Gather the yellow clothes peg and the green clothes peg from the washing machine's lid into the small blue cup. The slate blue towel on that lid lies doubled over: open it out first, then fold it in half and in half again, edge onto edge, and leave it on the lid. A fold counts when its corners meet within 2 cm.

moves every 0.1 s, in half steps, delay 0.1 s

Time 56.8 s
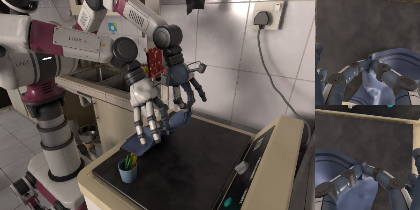C528 R505580370547583470454494411000t500483644i523578645m500498644r477577645e403512369 L526579398528594478440500420000t500513646i523422645m500497646r477422645e452492454

R550564462490502479500 L553562462491500489500m500543464
R550564462490500479500 L553564462491500489500
R550562462491500480500t500531483 L552562464493500487500
R545560465491500480500 L546558467493500487500
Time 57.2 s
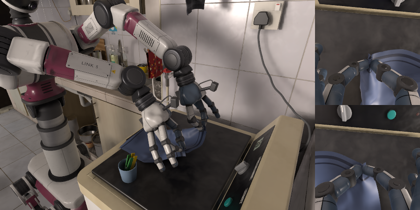C528 R517595360559572463452494412000t500483644i523578645m500498644r477577645e409528373 L539594388535589472440499420000t500513646i523422645m500497646r477422645e462512449

R539550471491500483500 L539548471491500489500
R531540477494500486500e513560515 L533540477491500492500
R522530483496500490500e510550513 L525528483494500494500
R515520487497502492500 L515520490499500496500
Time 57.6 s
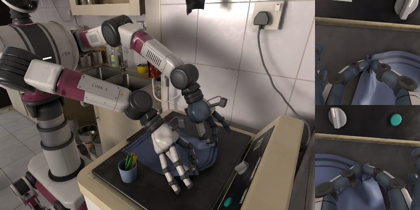C528 R524604355565565460452494412000t500483644i523578645m500498644r477577645e412537376 L546603383541586468439499420000t500513646i523422645m500497646r477422645e465523448

R508508494t500529484m500464470 L507508496499500496500t500468480i500501500m500541467r500501500
Rt500523489i500498501m500471479r500498501 Lt500473485i500503501m500535475r500503501
Rt500518493i500496501m500478486r500495502 L501500499t500479489i500504502m500527483r500504502
Rt500515494i500498501m500482489r500497501 Lt500482492i500502501m500523487r500502501
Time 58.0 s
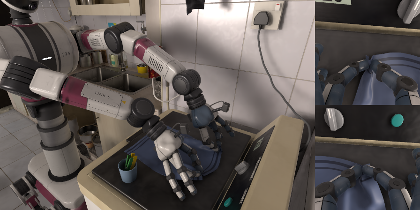C528 R526606353567562459451495413000t500482644i523577646m500499644r477577645e413542377 L548606382542584467439500420000t500513646i523424646m500497646r477424646e466528447

Rr500500501 Li500499500r500499500
Ri500502499r500502499 Li500498499r500498499
Rr500502499
Rr500502499 Li500498499r500498499
Ri500501499
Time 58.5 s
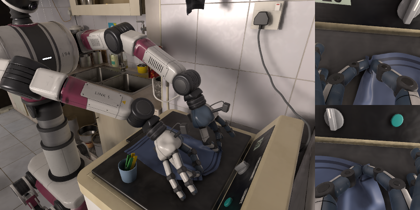C528 R526607353567562459451495413000t500482645i523576646m500499645r477577645e413542377 L548606382543584467439500420000t500514646i523423646m500497647r477423646e466528447

hold
hold
Ri500501500
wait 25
R499502496 L503500503
R498502493 L506502506
R496502490 L507502507
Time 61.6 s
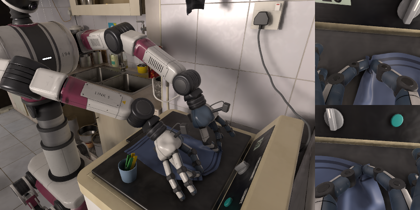C528 R526607353567562459451495413000t500482645i523578645m500499645r477578645e413542377 L549606382543584467439500420000t500514646i523423646m500497647r477423646e466528448

R496502490 L509502508
R496502490 L507500507
L507502507t500480491m500526485
R497500494t500518492m500477485 Lt500477488m500530480
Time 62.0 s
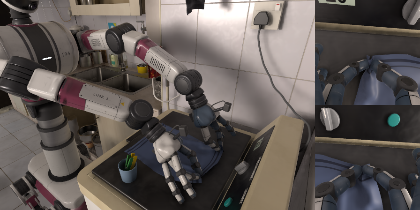C528 R525607351567562459451495413000t500482645i523578645m500499645r477578645e412542376 L550606383542584467439500421000t500514646i523423646m500497647r477423646e467529448

Rt500522490m500473481 Lt500473486m500534476
Rt500525488m500470477 Lt500471483m500537472
Rt500528486m500467473 Lt500468481m500540468
Rt500530483m500464469 Lt500465478m500543463
R500500500500500500500t500532482m500462467 L500500500500500500500
hold
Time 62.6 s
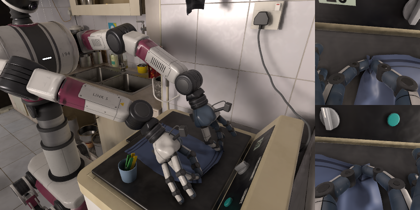C528 R525607351567562459451495413000t500482645i523578645m500498644r477578645e412542376 L550606383542584467439499421000t500514646i523423646m500497646r477423646e467529449

hold
hold
R500500500 L500500500
hold
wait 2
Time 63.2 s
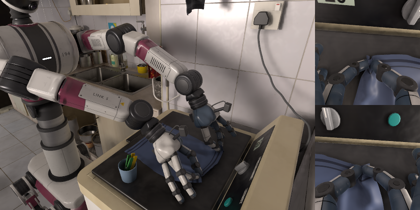C528 R525607351567562459451495413000t500482645i523578645m500498644r477578645e412542376 L550606383542584467439499421000t500514646i523423646m500497646r477423646e467529449

hold
Rt500525487i500505498m500471477r500505498 Lt500473484i500495497m500534473r500495497
Rt500509495i500514492m500496494r500513493 Lt500492494i500486492m500509492r500486492
Rt500495500i500519488m500521502r500521487 Lt500509499i500482490m500484500r500482490
Rt500491501i500517489m500526503 Lt500513500i500482489m500478501r500482489
Rt500489501i500512492m500527503r500512491 Lt500515501i500487490m500475502r500487490
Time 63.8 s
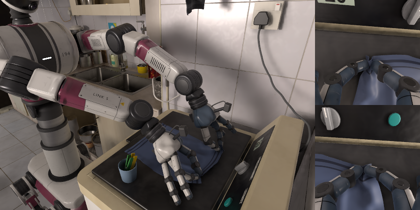C528 R525607351567562459451495413014t500480644i523595635m500512645r477596635e412542376 L550606383542584467439499421013t500518644i523405635m500487646r477405635e467529449

Rt500493501i500507494m500514501r500507494 Lt500509501m500487501
Rm500504500 Lt500503500m500497500
Ri500503497
hold
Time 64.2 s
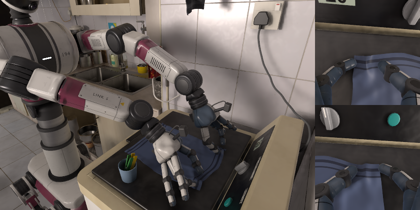C528 R525607351567562459451495413034t500474645i523599632m500525646r477602629e412542376 L550606383542584467439499421033t500526645i523402633m500475647r477402633e467529449

Ri500504496
Ri500504496
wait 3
R496486499 L499486504
R490468499499498501500 L497468511501502501500
R484456502500490506500 L492456514506510503500
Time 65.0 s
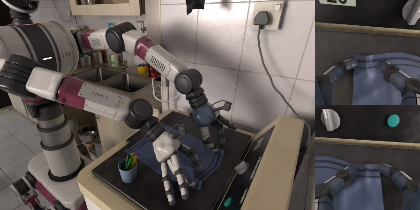C528 R524604351567562459452495413034t500474645i523599632m500525646r477603629e411538374 L550603384542585467439499421033t500526645i523402633m500475647r477402633e467525449

R480458506503482511500 L486458517509520505500
R478464509503476514500 L483462517510528507500
R478466512503472517500 L481466517511534508500
R475468512502470518500 L479470519513536507500
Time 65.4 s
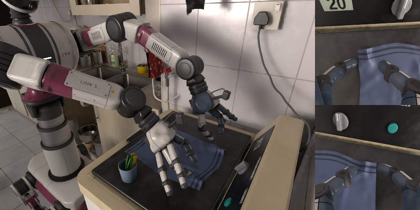C528 R520596353567568471467492406034t500474645i523599632m500525646r477603629e406529367 L546595387532588466425502434033t500526645i523402633m500475647r477402633e469517454

R476472510500470520500 L482474519513536507500
R476476510500470520500 L482478519514536505500
R478480512499470518500 L483480517514536505500
R478480512498468517500 L481480517516536504500
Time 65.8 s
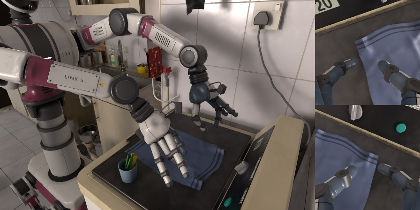C528 R515592356562576483486489402034t500474645i523599632m500525646r477603629e403526363 L543591391522592468412505453033t500526645i523402633m500475647r477402633e470514457

R479480510498468517500 L482482519516534501500
R478480509496470518500 L483482517516534501500
R479482510493470519500 L482484516516536501500
R479484510492470517500e500504497 L482484516514536500500
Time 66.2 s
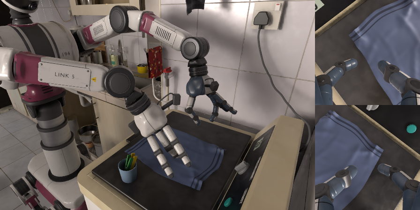C528 R510587358554584495513486402034t500474645i523599632m500525646r477603629e400525360 L538587395513596475402508481033t500526645i523402633m500475647r477402633e471512459

R479484510493470516500 L482484516516536498500
R479486510492470514500 L480486515514536497500
R479486510490470516500 L480486515514536497500
R480486512489470514500 L481486517514536494500
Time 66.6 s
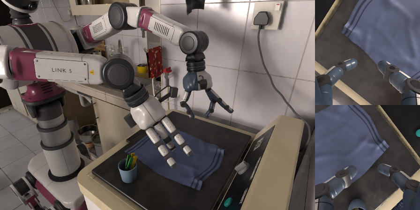C528 R505584361544590500536483408034t500474645i523599632m500525646r477603629e400525360 L534583399509598482401511509033t500526645i523402633m500475647r477402633e470509460

R480484512488470513500 L481488517514534494500
R479486510488470513500 L482486516513534493500
R479486510488470513500 L482486516513536493500
R480488512487470510500 L483486514513536493500
